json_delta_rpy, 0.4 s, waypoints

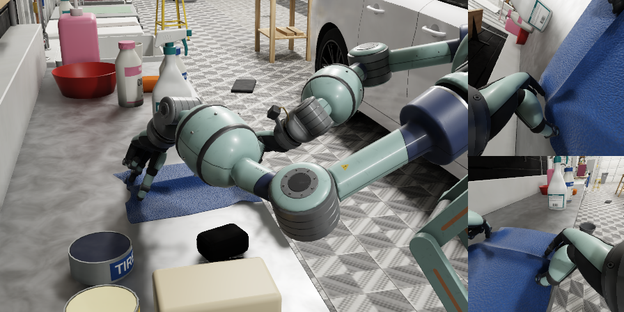R 539 209 914, 36 48 -80, 79 -61 0, 30, tips 16 16 124, 16 79 126, 6 44 72, -10 41 63. L 671 375 924, 27 34 -90, -79 61 0, 51, tips 15 -2 124, 15 -91 125, 6 -43 74, -10 -40 66. Camera -75 1180 1419, 50 -78 -37, -85 -53 -1

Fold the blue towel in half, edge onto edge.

{"right": {"position": {"x": -7.5, "y": -9.5, "z": -1.1}, "rotation": {"roll": -0.1, "pitch": 0.3, "yaw": 0.0}, "grip": 0.15, "thumb": {"thumb_x": -0.7, "thumb_y": 9.9, "thumb_z": -0.6}, "index": {"index_x": -0.9, "index_y": -9.0, "index_z": -2.0}, "middle": {"middle_x": 0.0, "middle_y": 0.1, "middle_z": -4.8}, "ring": {"ring_x": 0.0, "ring_y": 0.0, "ring_z": -4.6}}, "left": {"position": {"x": -6.4, "y": -8.7, "z": -1.1}, "rotation": {"roll": -0.1, "pitch": 0.1, "yaw": 0.0}, "thumb": {"thumb_x": 0.0, "thumb_y": -0.1, "thumb_z": 0.0}, "index": {"index_x": 0.0, "index_y": -0.2, "index_z": 0.0}, "middle": {"middle_x": 0.0, "middle_y": 0.0, "middle_z": 0.6}, "ring": {"ring_x": 0.0, "ring_y": 0.0, "ring_z": 0.1}}}
